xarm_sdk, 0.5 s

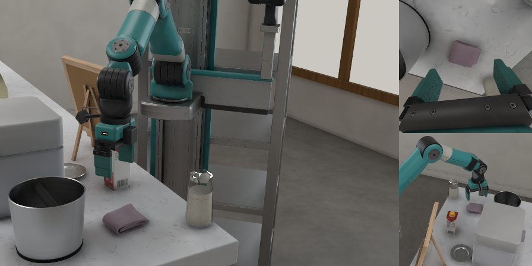R 765 -89 1064, 2 0 -100, -99 15 -2, 94. Camera 1817 310 1524, -93 -18 -32, -21 98 5
arm.set_servo_cartesian([765.1, -88.5, 1064.1, -179.0, 0.2, -98.8])
arm.set_gripper_position(850)

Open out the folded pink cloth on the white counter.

arm.set_servo_cartesian([734.0, -66.1, 953.1, -176.2, -0.1, -97.8])
arm.set_gripper_position(305)
